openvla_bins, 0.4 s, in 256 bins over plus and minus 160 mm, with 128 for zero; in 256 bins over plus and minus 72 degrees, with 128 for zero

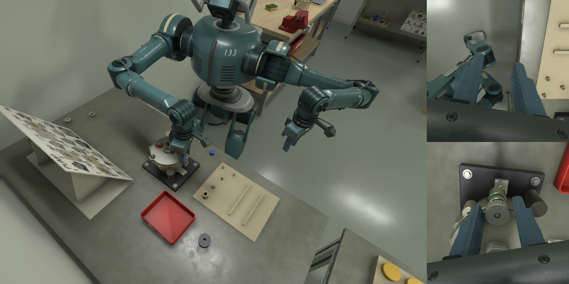R -101 49 781, -7 63 77, -29 73 -62, 34. L 272 11 784, -6 62 78, -76 47 -44, 32. Base. Camera 777, 6 -63 -77

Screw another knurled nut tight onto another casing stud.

128 128 128 129 115 112 79 128 128 128 128 128 128 75 128 128 128
